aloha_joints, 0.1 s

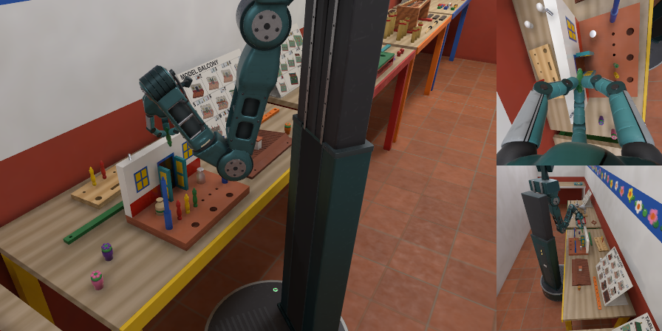R joints 14 5 143 -70 -111 -152, 276 -204 265, -11 -36 -93, 6 93 -37, 7, tips 0 -11 152, 11 6 151, -11 7 152. Torso joints 710. Base. Camera 424 821 774, -30 -79 -53, -94 35 0
[0.240, 0.093, 2.501, -1.219, -1.939, -2.646, 0.05, 0.000, -0.011, 0.152, 0.011, 0.006, 0.151, -0.011, 0.007, 0.152, 0.710, 0.000, 0.000, 0.000]

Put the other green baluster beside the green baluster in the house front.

[0.272, -0.014, 2.501, -1.167, -1.951, -2.496, 0.00, 0.000, -0.001, 0.147, -0.001, -0.001, 0.144, 0.002, -0.001, 0.144, 0.710, 0.000, 0.000, 0.000]
